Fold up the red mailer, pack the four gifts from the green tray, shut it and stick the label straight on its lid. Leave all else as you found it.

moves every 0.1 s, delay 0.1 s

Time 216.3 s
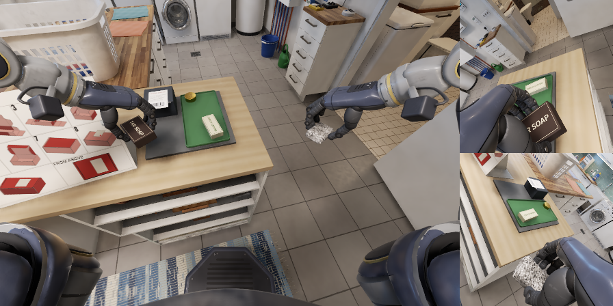C554 R554572322500600500426500567040t515526623i520582625m503581625r487577621l472577609e615573267 L440572323499600500425499434047t515484624i521422625m504422625r488422622l472410609e369555258 E500554

B495525504
B494529504
B494533504
B493538505
B492542506
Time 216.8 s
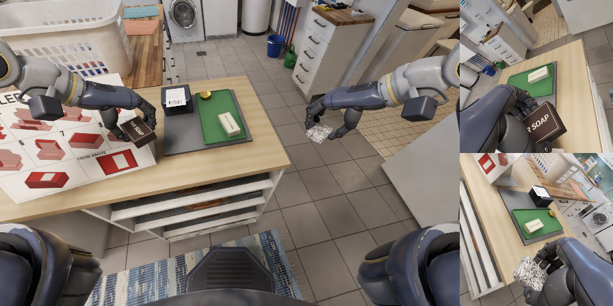C554 R554572322500600500426500567040t515526623i520582625m503581625r487577621l472577609e618573267 L440572323499600500425499434047t515484624i521422625m504422625r488422622l472410609e371555259 E500554

B492546506
Rt502514497i500490499m501495499r500499500 B491549507
B490552507
B489556508
B489559508
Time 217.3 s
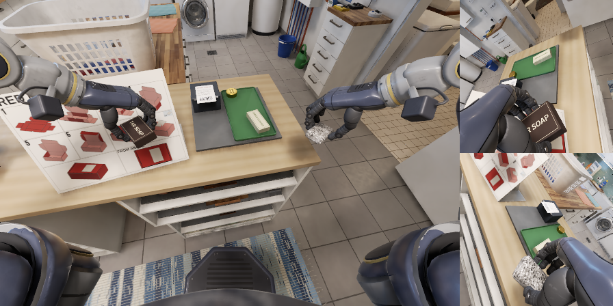C554 R554572322500600500426500567040t516526624i521582625m504581625r487576621l472577609e616573267 L440572323499600500425499434047t515484624i521422625m504422625r488422622l472410609e369555258 E500554

B489561508
B488563509
B487566509
B487568509
B487570510
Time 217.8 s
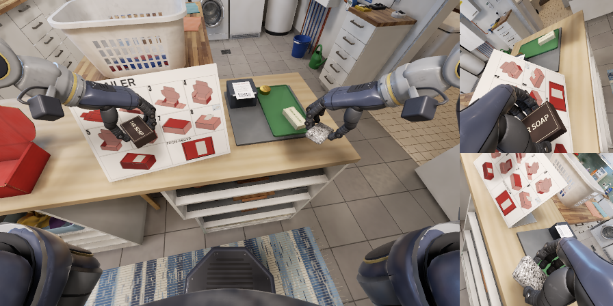C554 R554572322500600500426500567040t516526624i521582625m504581625r487576621l472577609e616573267 L440572323500600500425499434047t515484624i521422625m504422625r488422622l472410609e369555259 E500554

B487571510
B487572510
B486572510
B486573510
B486573510
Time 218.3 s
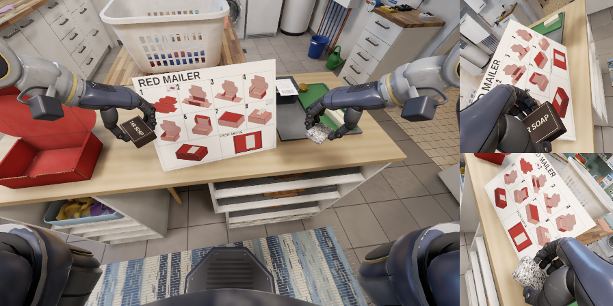C554 R554572322500600500426500567040t516526624i521582625m504581625r487576621l472577609e620573267 L440572323500600500425499434047t515484624i521422625m504422625r488422622l472410609e374555260 E500554

B486573510
B486573510
Lt502482497i500509499m500505499r500503499 B487572510
B487571510
B487569509
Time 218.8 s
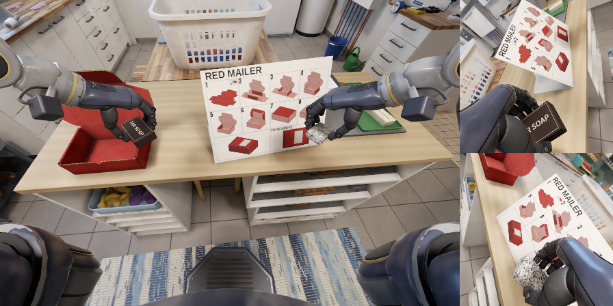C554 R554572322500600500426500567040t516526624i521582625m504581625r487576621l472577609e617573267 L440572323500600500425500434047t516484624i521422625m504422625r488423621l472410609e370555259 E500554

B487567509
B487566509
B488564509
B489561508
B489558508
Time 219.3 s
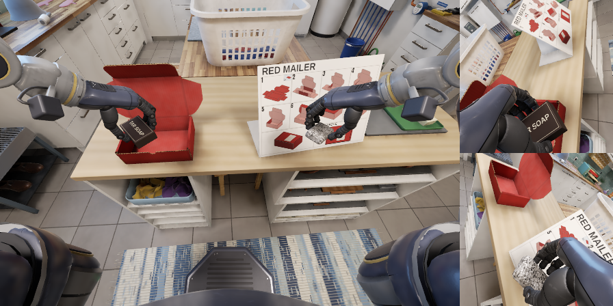C554 R554572322500600500426500567040t516526624i521582625m504581625r487576621l472577609e617573267 L440572323500600500425500434047t516484624i521422625m504422625r488423621l472410609e370555259 E500554

Lt499482497 B489555508
B490552507
B491549507
B492545506
B492541506
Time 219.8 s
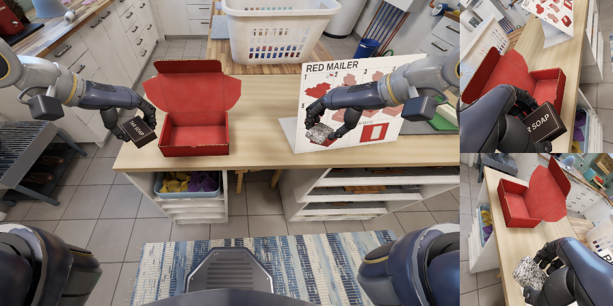C554 R554572322500600500426500567040t516526624i521582625m504581625r487576621l472577609e617573267 L440572323500600500425500434047t516484624i521422625m504422625r488423621l472410609e370555259 E500554

B493537505
B494534505
B495529504
B495525503
B496520503
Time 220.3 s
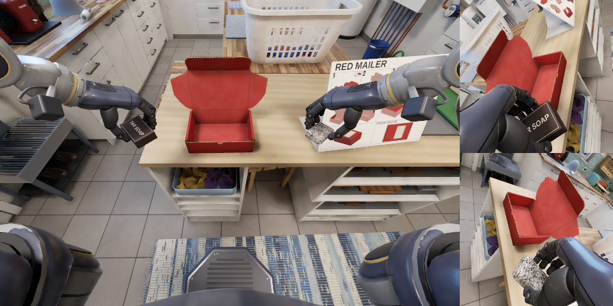C554 R554572322500600500426500567040t516526624i521582625m504581625r487576621l472577609e618573267 L440572323500600500425500434047t516484624i521422625m504422625r488423621l472410609e371555259 E500554

Rt500515496i500490499m500495499r500499500 B497515502
B498510501
B499506501
hold
hold
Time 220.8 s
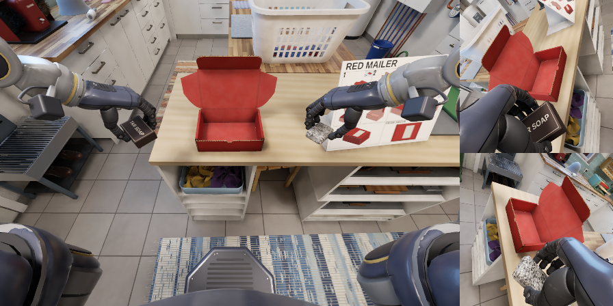C554 R554572322500600500426500567040t516526624i521582625m504581625r487576621l472577609e617573267 L440572323500600500425500434047t516484624i521422625m504422625r488423621l472410609e370555259 E500554

hold
hold
hold
R485505511502493499500 L507506511500506500500
R472510523503486499500 L516512524500513500500
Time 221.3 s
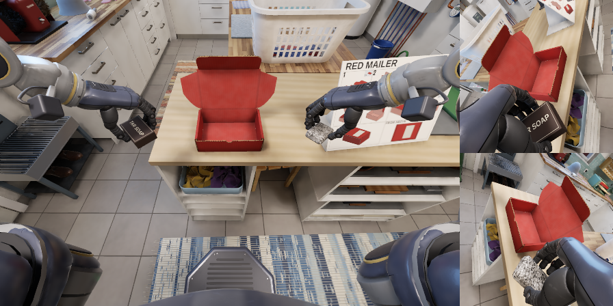C554 R550573326501600502421500562040t516526624i521582625m504581625r487576621l472577609e615573271 L442574327500600500421499438047t516484624i521422625m504422625r488423621l472410609e370556262 E500554

R467513530503484499500 L519516531500515500500
R467513529503484499500 L519515531500515500500e514504537
R467512526504484499500 L518514528501515500500e516504535
R467511525504484499500 L518513526501515500500e517505533
R467511526504484499500 L518513527501515499500e521505535
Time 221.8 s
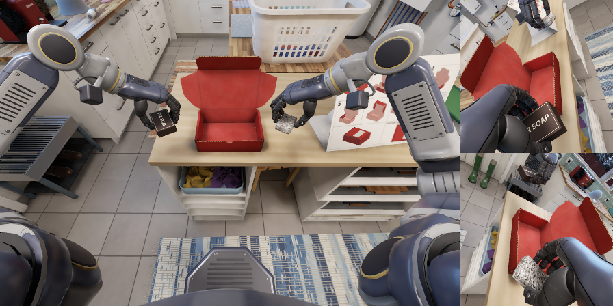C554 R532580342502600507406499535040t516526624i521582625m504581625r487576621l472577609e605573287 L452582343500600499407499463047t515484624i521422625m504422625r488423621l472410609e378559281 E500554

R467512527504483499500 L518513526501514499500e522504533
R467512528504483499500 L511509516501509500500e515501521
R467511527504484499500 L504503504
R467511526504484499500
R469510524504485500500e470493522
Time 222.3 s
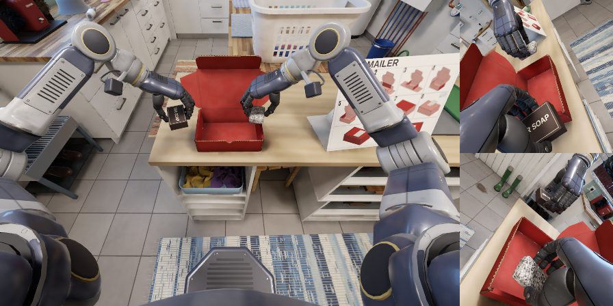C554 R514586357501599514400500505040t516526624i521582625m504581625r487576621l472577609e590571303 L456584348500600500403500474047t515484624i521422625m504422625r488423621l472410609e384560289 E500554

R481507515503491500500e482495512
Rt502515496e494497504
L501500499
hold
hold
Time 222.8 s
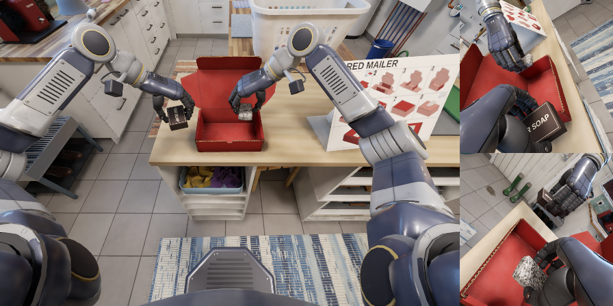C554 R511587360500599516400500500040t516526624i521582625m504581625r487576621l472577609e585570306 L456585348500600500404500474047t515484624i521422625m504422625r488423621l472410609e384560289 E500554

hold
L499500500t499482497
hold
L500500499
hold
hold
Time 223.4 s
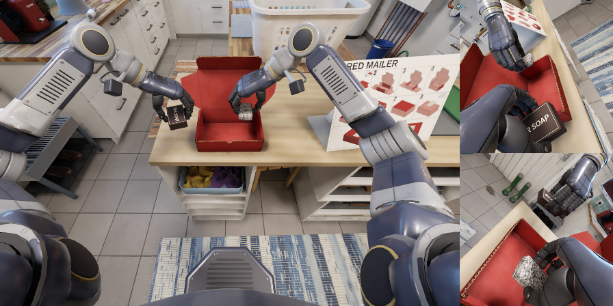C554 R511587360500599516400500500040t516526624i521582625m504581625r487576621l472577609e585570306 L456584349500600500404500474047t515484624i521422625m504422625r488422621l472410609e384560289 E500554

R491521505
R483541510
R486547508
R495542503e496519495 L500500499
R500540499e500517493
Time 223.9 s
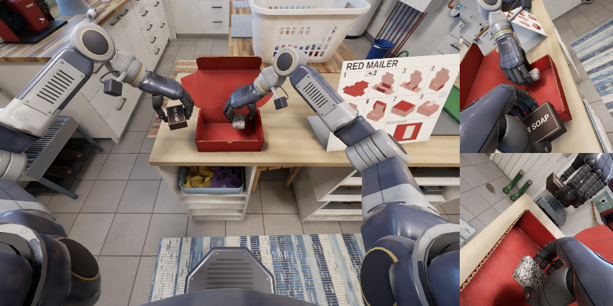C554 R506605364500599515400500500040t516526624i521582625m504581625r487576621l472577609e581579305 L456585349500600500404500474047t515484624i521422625m504422625r488422621l472410609e384560289 E500554

R501538498e499517493
R501529498e499513494
R501519499
hold
R500503499
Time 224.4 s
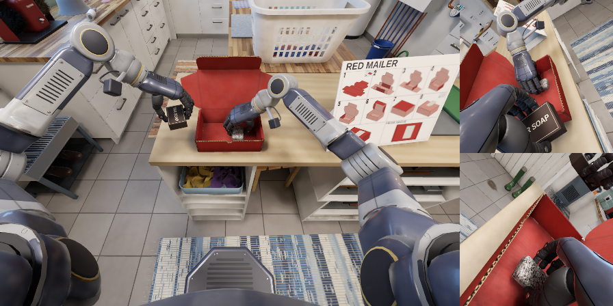C554 R506618364500599516400500500040t517526624i521582625m504581625r487575621l472577609e581585302 L456584349500600500404500474047t515484624i521422625m504422625r488422621l472410609e384560289 E500554

hold
hold
R500501499500500500500
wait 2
R501501499
Rt500513496i500492499m500496499
Rt500506499i500497500m500498500
Rt500499500i500501500m500501500
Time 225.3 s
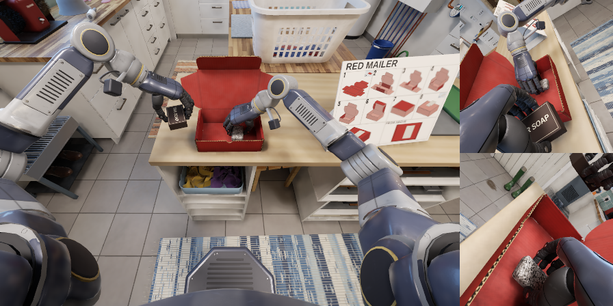C554 R506618364500599517400500500041t517526624i521582625m504581625r487575621l472577609e581585302 L456584349500600500404500474047t515484624i521422625m504422625r488422621l472410609e384560289 E500554

Rt500498500i500502500m500502500r500502500l500502500
Rt500497500i500503500m500503500r500504500l500504500
Rt500496500i500504500m500504500r500505500l500505500
R500500499t499489500i500504500r500507500l500506500
Rt499489500i500501500m500501500
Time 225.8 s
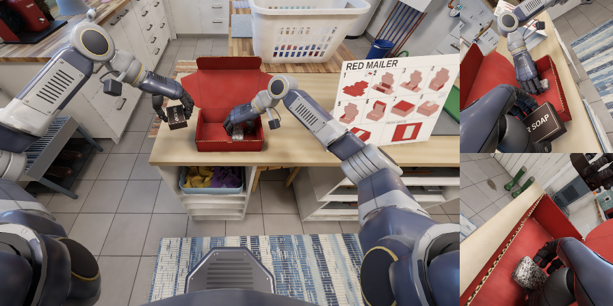C554 R506618364500599516400500500049t517521624i521586625m504585625r487579621l472582609e581585302 L456584349500600500404500474047t515484624i521422625m504422625r488422621l472410609e384560289 E500554

Ri500497500m500498500l500503500
Rt499496500i500496500
hold
R501493499r500500501
R501482499
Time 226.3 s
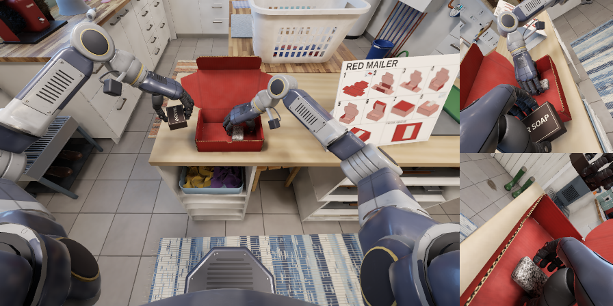C554 R506618364500599516400500500057t515511624i521583625m504583625r487584621l472586609e581584302 L456584349500600500404500474047t515484624i521422625m504422625r488422621l472410609e384560289 E500554

R501468498
R502458496
R507456493498502500500e505476507
R514460490496504500500e510477503
R524467486495507500500e517484496
